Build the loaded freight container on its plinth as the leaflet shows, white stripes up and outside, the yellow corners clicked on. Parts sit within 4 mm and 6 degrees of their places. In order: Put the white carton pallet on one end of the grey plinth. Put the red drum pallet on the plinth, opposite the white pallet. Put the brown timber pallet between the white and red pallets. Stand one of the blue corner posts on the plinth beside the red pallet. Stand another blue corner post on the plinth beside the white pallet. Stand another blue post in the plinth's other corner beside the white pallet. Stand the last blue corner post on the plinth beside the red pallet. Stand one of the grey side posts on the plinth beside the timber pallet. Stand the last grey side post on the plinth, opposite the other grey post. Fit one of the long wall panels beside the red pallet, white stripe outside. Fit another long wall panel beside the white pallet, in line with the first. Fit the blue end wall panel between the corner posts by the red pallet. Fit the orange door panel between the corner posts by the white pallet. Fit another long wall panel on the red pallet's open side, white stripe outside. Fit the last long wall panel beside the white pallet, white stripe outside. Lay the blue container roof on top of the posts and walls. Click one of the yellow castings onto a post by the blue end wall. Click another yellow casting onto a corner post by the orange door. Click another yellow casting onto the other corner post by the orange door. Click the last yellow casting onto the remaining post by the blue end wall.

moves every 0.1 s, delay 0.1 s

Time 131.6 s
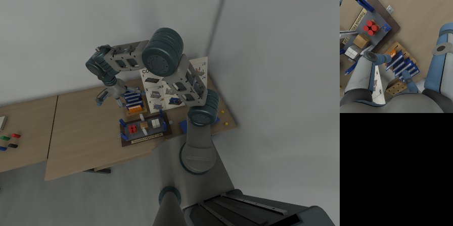C562 R431653356501600504472497596043t500472658i624500638m500534658r376500638e495560330 E483562

R482508528498500500500t500512499m500486499
R485508528498500500500t500506500m500487500
R488507528t500504500m500495500
R491506528499500500500m500495500
R497503528t500504498i499500501m500495497r501500501
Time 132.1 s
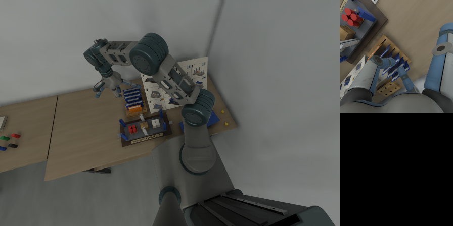C562 R423657371502600500473501596013t500485657i624500638m500517658r376500638e484569339 E483562

R502501528499500501500t500501500i501500500m500499500r501500500
R509499528m500499500
R514497528t500499501r499500499
R517496525
R517497521501500501500
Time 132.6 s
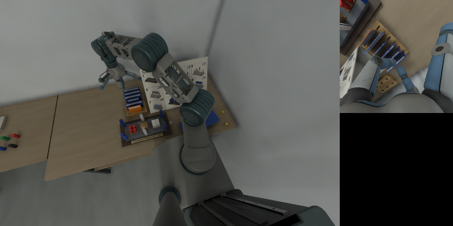C562 R427657386501600498472502596009t500486657i624500638m500515657r376500638e483573347 E483562

R515501517
R511504513
R506507507
R502508503
R501505501
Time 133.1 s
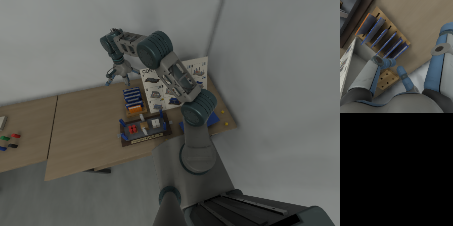C562 R433659393501600499472501596009t500486657i624500638m500514657r375500637e487574351 E483562

hold
hold
hold
R499511500
R499522500
R499528501499500500500e497515506
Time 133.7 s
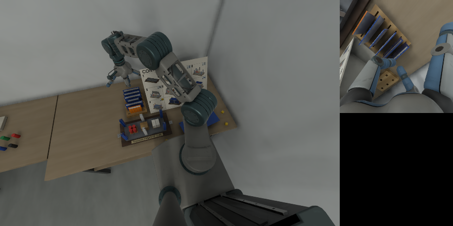C562 R432664393501600499472501596009t500486657i624500638m500514657r375500637e486576352 E483562

R499528500
R500525500
R499520499
R500511500
hold
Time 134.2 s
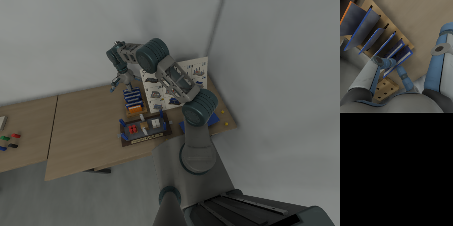C562 R432676393501600498472502596009t500486657i624500638m500514657r375500637e484581354 E483562

hold
hold
Rt500505500m500496500
hold
Rt500505500m500495500
Rt500505500m500495500
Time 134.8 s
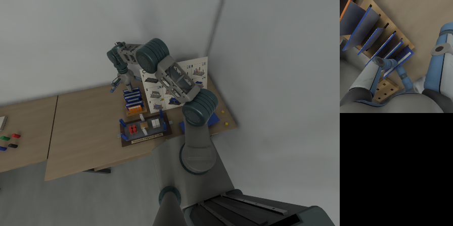C562 R432676393501600498472502596003t500489658i624500638m500512657r375500637e484581354 E483562

Rt500502498m500497498r501500501
Rt500506496i497500502m500490494r505500504
Rt500510493i494500506m500484489r507500506
Rt500512493i493500506m500483489r507500506
Ri493500505r507500505
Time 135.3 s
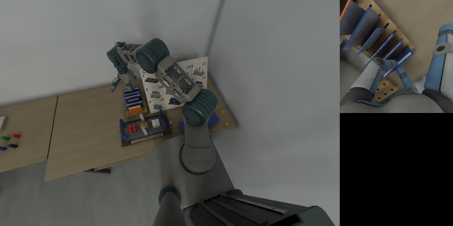C562 R432676393501600498472502596000t500491657i622500640m500510657r379500641e484581354 E483562

R500498500t500513492i493500505m500480487r507500505
R500488500t500520487i493500505m500470478r507500505
R499477499500498501500t500522485i493500505m500468475r507500505
R492470497500489501500i493500505r507500505
R484469495501479500500i493500504m500468475r507500504
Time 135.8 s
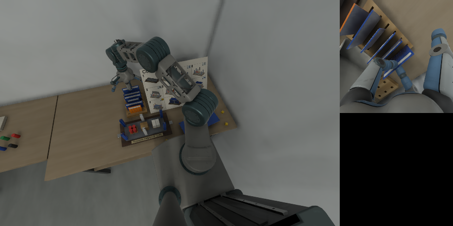C562 R432670393500600498469501595000t500493656i610500649m500509656r391500649e485578352 E483562

R476471489502470500500i493500504r507500504
R475474483502464500500i493500504r507500504
R482477477502460500500i493500504r507500503
R490479474502460500500
R497480472502460500500e508488483
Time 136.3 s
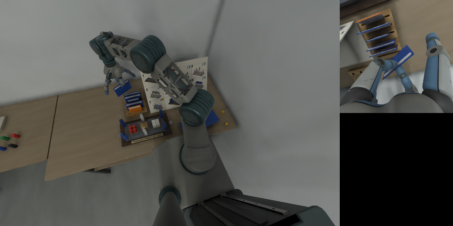C562 R422656386499600501424499565000t500493656i601500654m500509656r400500655e481575347 E483562

R500481472502460500500e512488483
R502484473502460499500
R502485474502460499500
R504486473502461499500
R506486473501461499500
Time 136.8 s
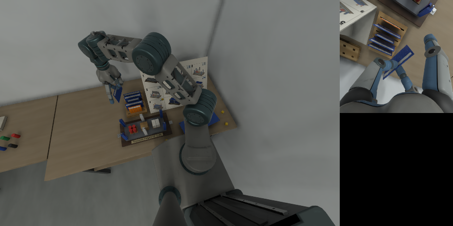C562 R421647371497600504400498496000t500493656i598500656m500509656r403500655e487567338 E483562

R507488473501460499500
R509490473501460499500
R512492473501460499500
R514493472500460499500
R517497473500460499500
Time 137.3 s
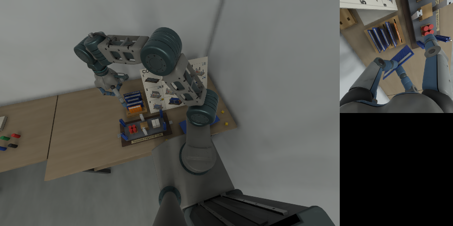C562 R425641357495600505430500429000t500493656i598500656m500509656r403500655e495560330 E483562

R520499472500460499500
R523500471500461499500
R525499471500462499500
R525499473499466500500
R523500477499473500500
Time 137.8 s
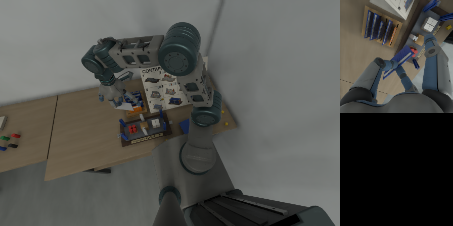C562 R436640341494600501496501400000t500493656i598500656m500509656r403500655e508554324 E483562

R516507486499482500500
R508513494500490499500
R502510498500496499500e499505499
hold
hold
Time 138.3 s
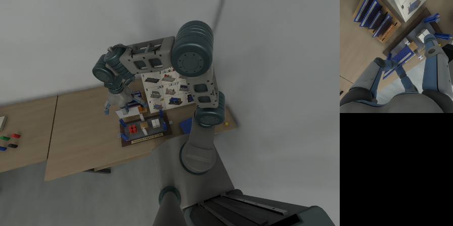C562 R444644334494600499526501404000t500493656i598500656m500509656r403500655e514553322 E483562

hold
hold
hold
R499505501498500500500
R498510501
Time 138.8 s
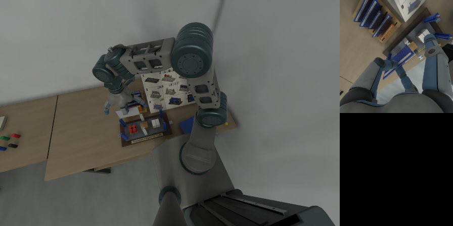C562 R444644334495600499526501403000t500493656i598500656m500509656r403500655e513554322 E483562

R499508501498500500500
R500502500499500500500
hold
hold
hold
R500501500
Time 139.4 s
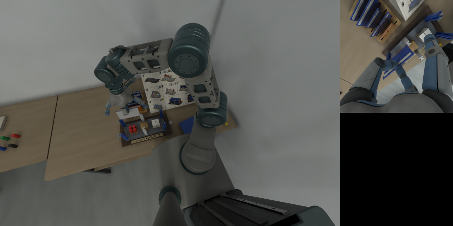C562 R443647334495600496526498404000t500493656i598500656m500509656r403500655e512555323 E483562

R499502500501500500500
R500503500
R500504499
R502503500
R502502501
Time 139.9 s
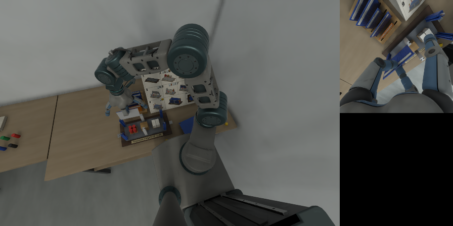C562 R443648334495600497526499404000t500493656i598500656m500509656r403500655e512555323 E483562

R501503501500500499500
R500504500
R499504498500500499500t500521486m500467474
R500503497
R499503499501500499500
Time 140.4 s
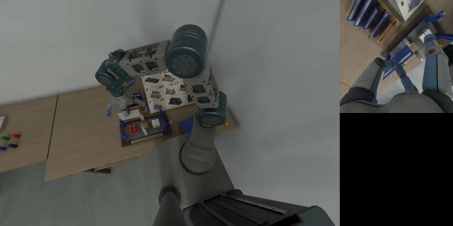C562 R443650334496600497526498404000t500493656i598500656m500509656r403500655e510555323 E483562

R498504502501500498500
R498504503
R498504503500500499500
R499503500500500499500
R499503498
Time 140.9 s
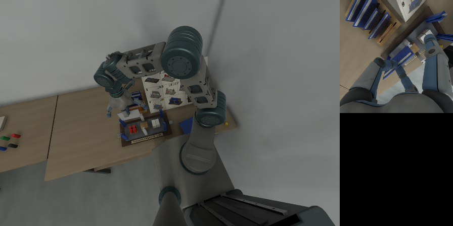C562 R442652335499600498526498403000t500493656i598500656m500509656r403500655e508556324 E483562

R500502498
hold
hold
hold
R500508500501500499500t500516490m500472480r500500501
R500516499t500513492m500477484
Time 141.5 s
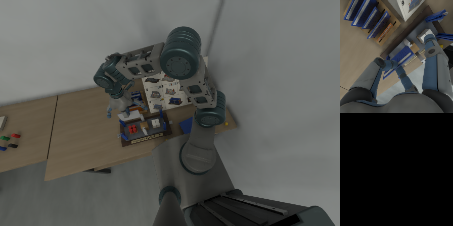C562 R443653334499600498526498404000t500493656i598500656m500509656r403500655e507557323 E483562

R499522499501500499500t500511494m500480487
R500524500t500510495m500482489
R500525500t500509495m500484490
R500523500t500508496m500485491r500500499
R500518500m500486492r499500499
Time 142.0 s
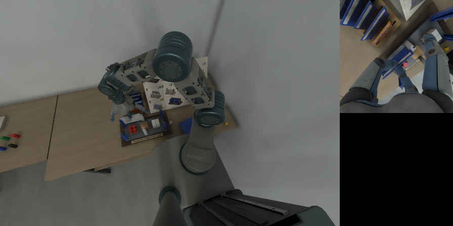C562 R442665334501600499526499403000t500492657i598500656m500509656r403500656e501560324 E483562

R500513500t500507496m500487492r500500499
R500506500m500487493
Rt500507497
Rm500488493
hold
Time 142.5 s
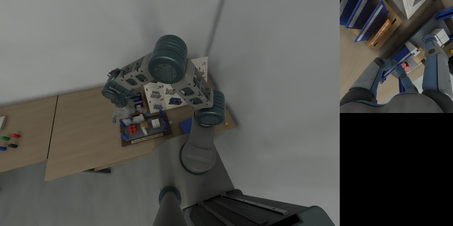C562 R442670334500600499526499403000t500491657i598500656m500509657r403500655e499562324 E483562

R501501500t500505497m500491495
Rt500502499m500497498
Rt500499500m500501500
Rt500496500m500503500
Rm500503500
hold
Rt500498500i510500495m500501500r490500495
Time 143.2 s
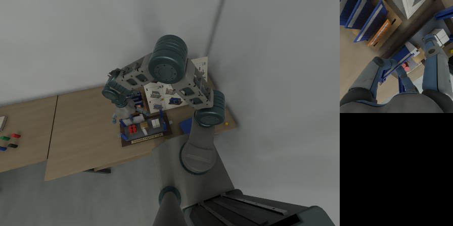C562 R443671334501600499526499403005t500488657i598500656m500512657r403500655e499562324 E483562

Rt500498500i515500491m500501500r486500492
R500498500i518500488r483500490
R499488501500502500500i513500490r487500492
R498479503500505500500i511500491m500501501r487500491
R493480511500512501500i508500494r490500492
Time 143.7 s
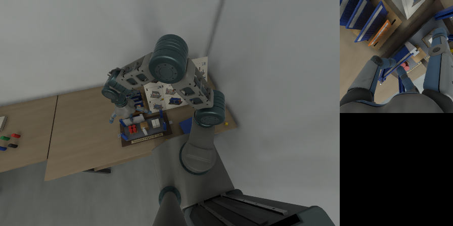C562 R443668334501600499525499403009t500486657i616500645m500514657r386500646e500561324 E483562

R488487520500520502500
R486495528499529502500
R486499532499536503500i501500499
R489500533499539504500e498509514
R492500532499539504500
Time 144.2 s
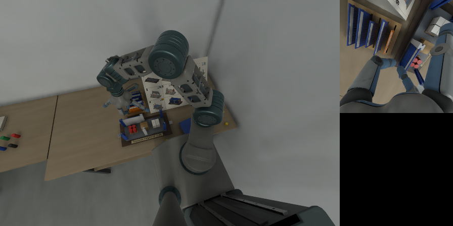C562 R436662347496600499475498403010t500486657i624500639m500515658r376500638e499563330 E483562

R492501530498539504500
R488502527498538504500
R485504523497538503500
R482504520497539503500
R480505518496539502500
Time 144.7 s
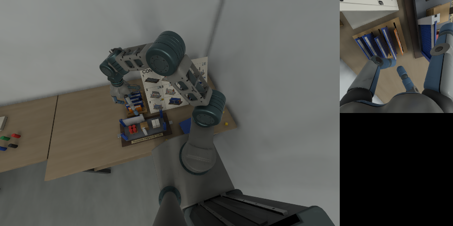C562 R430663361490600500422492438010t500486657i624500638m500515658r376500638e496566336 E483562

R478505516496539501500
R477506514496539499500
R476506513497539498500
R477505516498539496500e472519507
R481502518498538494500
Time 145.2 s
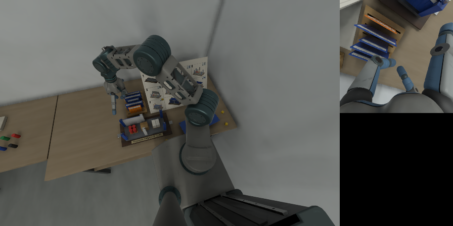C562 R419666369491600500401491508010t500486657i624500638m500515658r376500638e484572341 E483562

R492497520499537493500
R504491521501537492500
R516487519503537491500
R523485516504536490500
R527485513505534489500
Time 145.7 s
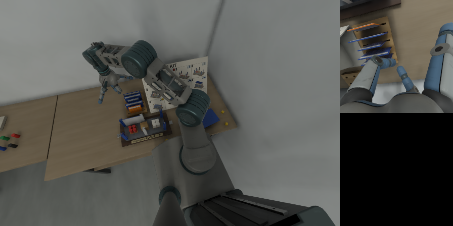C562 R419663381507600502434504575010t500486657i624500638m500515658r376500638e473577344 E483562

R528488512505530490500
R523497509504522493500
R516505506502513495500
R509506503501506497500
hold
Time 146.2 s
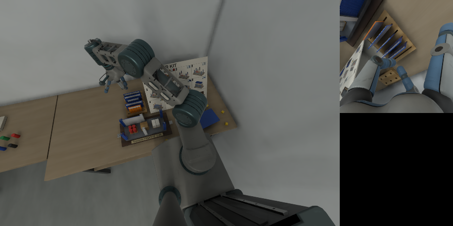C562 R430660386520598501471505596010t500486657i624500638m500515658r376500638e471577344 E483562

hold
hold
R503510497502499501500
R505521494504499501500
R507526494504500502500
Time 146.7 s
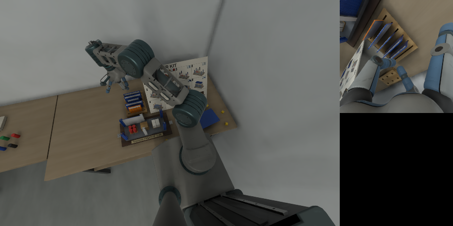C562 R431662385521598503472503596010t500486657i624500638m500515658r376500638e472577344 E483562

R506527497504500502500e509506500
R506524500
R504518501
R502510501
hold
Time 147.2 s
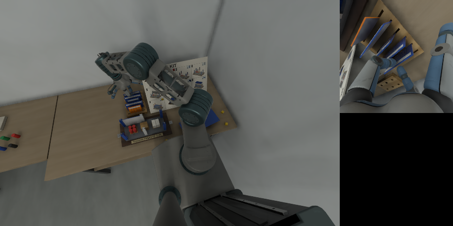C562 R434675384519598508472498596010t500486657i624500638m500515658r376500638e475580344 E483562

R501500500
hold
Rt500504501m500494500
hold
Rt500505500m500494499
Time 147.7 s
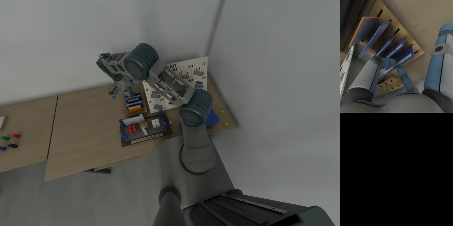C562 R434676384519598508472498596008t500486657i624500638m500514658r376500638e475580344 E483562

Rt500506499m500494499
Rt500505497m500493496r501500501
Rt500508495i497500503m500486492r505500504
Rt500511492i493500506m500480487r507500506
Rt500511493i493500506m500482488r507500505
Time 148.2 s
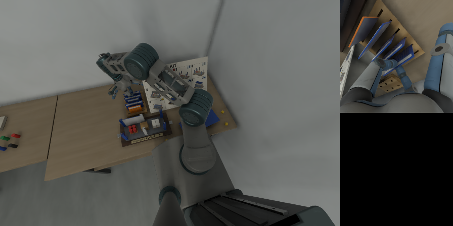C562 R434676384519598508472498596000t500491657i623500639m500509658r378500639e475580344 E483562

Rt500512494i493500506m500482489r507500505
Ri493500505r507500505
Ri493500505r507500505
R500498500t500514492i494500504m500478486r506500504
R500488500t500521486i493500504m500468476r506500504
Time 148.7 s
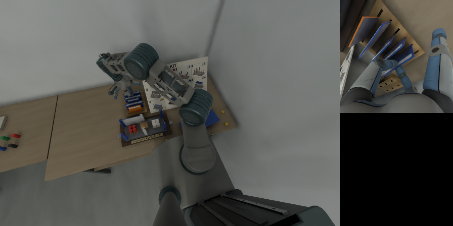C562 R434676384519598508472498596000t500491657i612500648m500509657r388500647e475580344 E483562

R499477499500498500500t500522484i494500504m500466473r507500504
R493472493500491502500i493500504r506500504
R485475487500481505500t500522485i494500503m500466473r506500504
R478479480500472508500i496500502r506500503
R475482475501466509500i496500502r506500503
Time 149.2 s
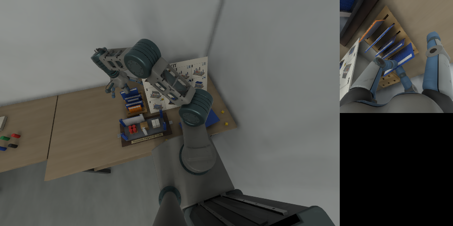C562 R431666382514598510458496591000t500492656i603500653m500508657r397500653e478574341 E483562

R480481473503462509500i496500502
R489479473504461509500
R504479477505461507500
R517481481506460504500
R525486485506460502500e545485490
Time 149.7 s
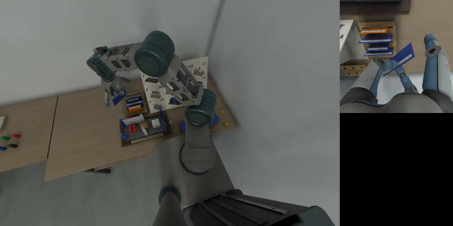C562 R423655369489598518411482543000t500492656i598500656m500508657r403500656e491563332 E483562

R530491489507461500500e543486491
R532495492507461498500e538488493
R530496494507460496500
R531497494506460495500
R531497493505460494500
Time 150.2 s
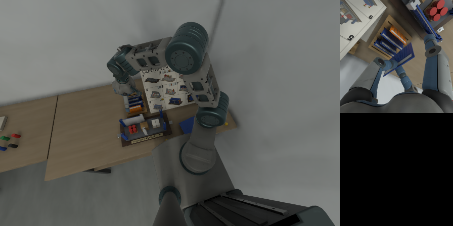C562 R438651363476596517407483469000t500492656i598500656m500508657r403500656e513556327 E483562

R531496492505461494500
R530495490505461493500
R530492486504460493500
R529490483503460493500
R528488479502460493500
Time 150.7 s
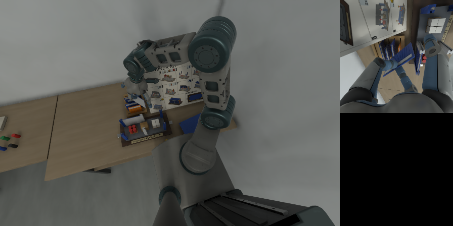C562 R454648357477597509452497412000t500492656i598500656m500508657r403500656e527551324 E483562

R527486476501461494500
R526486475500465495500
R525490475499471496500t500521486m500465472
R517500482499480498500
R508509491499489499500
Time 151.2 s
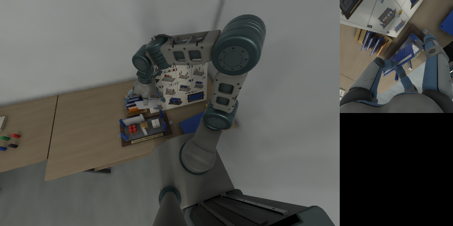C562 R469642344484599498517501401000t500492656i598500656m500508657r403500656e539548318 E483562

R503508497
hold
R500500500500500500500
hold
hold
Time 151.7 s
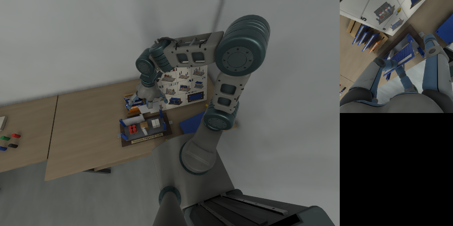C562 R471644342485599496527500404000t500492656i598500656m500508657r403500656e539548318 E483562

R500505500499500500500
R500509500498500500500
R500507501
hold
hold
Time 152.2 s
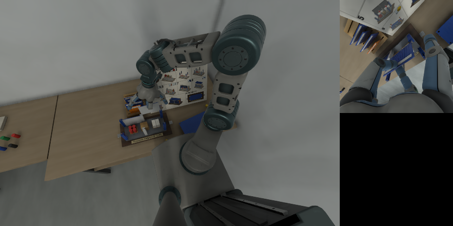C562 R471647342485599494527498404000t500492656i598500656m500508657r403500656e538548319 E483562

hold
hold
R500501500500500499500
R500503500
R499504500
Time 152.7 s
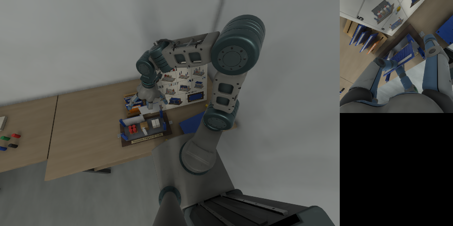C562 R471647342486599494527498404000t500492656i598500656m500508657r403500656e538548319 E483562

R499504499
R499503499
R498502499
R499503500
R500504500
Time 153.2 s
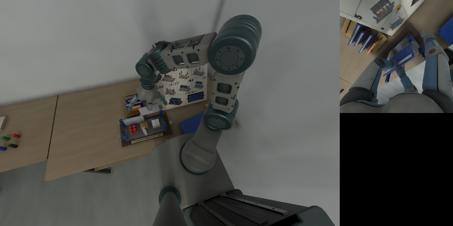C562 R470649342486599494527498404000t500492656i598500656m500508657r403500656e536549320 E483562

R501504499499500501500
R502503498
R502503500500500501500
R501504502500500502500
R501504503
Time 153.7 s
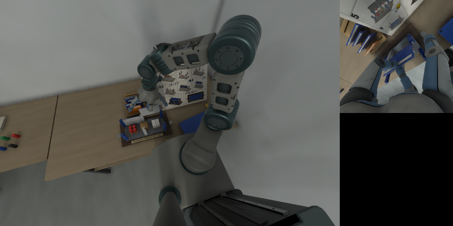C562 R471651341485599494527498404000t500492656i598500656m500508657r403500656e536549320 E483562

R501503504
R501503501500500501500
R501503499
R501502498500500501500t500520487m500464471
hold
